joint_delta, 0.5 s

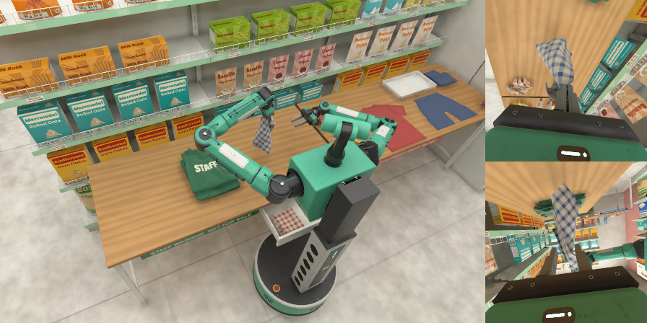R joints 56 61 -64 106 144 -50 -77, 548 -166 1060, 2 97 -26, -100 2 0, 34. L joints 104 34 -83 110 94 -83 -8, 556 53 1193, 27 -24 -93, 96 10 25, 2. Torso joints 672. Base. Camera -528 764 2359, 56 -30 -77, -43 -90 4

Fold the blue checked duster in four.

R528489495514475542557497 L523475474488478483708498 T498 B500500500
